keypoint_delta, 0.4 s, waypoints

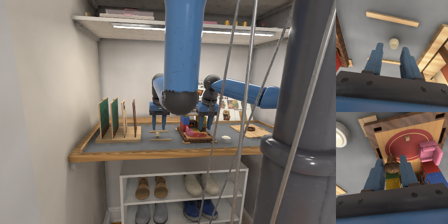R 187 259 838, -3 97 25, -99 0 -13, 31. L -39 263 830, -4 98 17, -99 -1 -14, 36. Base. Camera 328, 1 22 98, 100 -2 0

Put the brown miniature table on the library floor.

R500502500495500500504500501 L500500500 B500500500
